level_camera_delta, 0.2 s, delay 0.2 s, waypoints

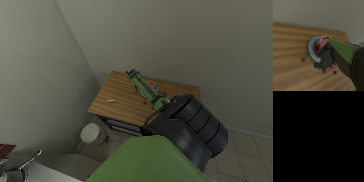R 20 686 524, -16 98 -13, 83 20 52, 14, tips 15 27 125, 15 67 126, 6 43 74, -10 41 66. Base. Camera 1689, 0 82 58, 100 0 0

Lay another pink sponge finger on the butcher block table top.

R566492520495531486499t500500500i500500500m500500500r500500499 B500500500
